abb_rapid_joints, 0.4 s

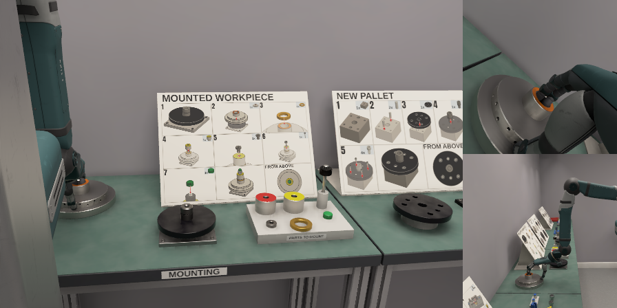R joints 7 67 110 -54 0, 617 -53 48, 34 -4 -94, 93 -11 34, 64, tips 15 8 124, 23 87 126, 7 86 125. Torso joints 827. Camera -328 -173 483, 90 -26 -35, -27 -96 3
MoveAbsJ [7.0,67.2,110.1,-54.3,0.0], vmax, fine, tool0;
g_MoveTo 63.9;
Set_thumb [15.2,7.5,124.5];
Set_index [23.5,86.5,125.6];
Set_middle [6.6,86.4,125.2];
Set_torso [826.5];

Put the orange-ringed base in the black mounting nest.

MoveAbsJ [6.9,67.4,110.0,-54.4,0.0], vmax, fine, tool0;
g_MoveTo 54.5;
Set_thumb [15.2,12.7,124.5];
Set_index [23.4,82.6,125.6];
Set_middle [6.6,81.5,125.2];
